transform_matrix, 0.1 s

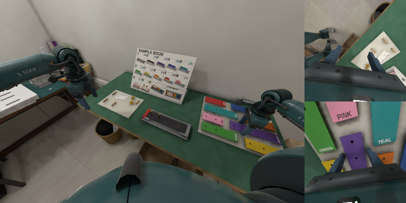R 330 -529 902, 0 0 -100, 82 -58 0, 67. L 515 224 1032, 0 0 -100, 99 -14 0, 80. Base. Camera 111 -13 1366, 72 -11 -68, -16 -99 0
right matrix: 0.577 0.816 -0.001 0.330 0.816 -0.577 0.005 -0.529 0.003 -0.004 -1.000 0.902; gripper: 0.067
left matrix: 0.143 0.990 0.003 0.515 0.990 -0.143 -0.004 0.224 -0.004 0.003 -1.000 1.032; gripper: 0.080
base: 0.000 0.000 0.000

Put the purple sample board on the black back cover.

right matrix: 0.583 0.812 -0.002 0.330 0.812 -0.583 0.000 -0.529 -0.001 -0.002 -1.000 0.903; gripper: 0.028
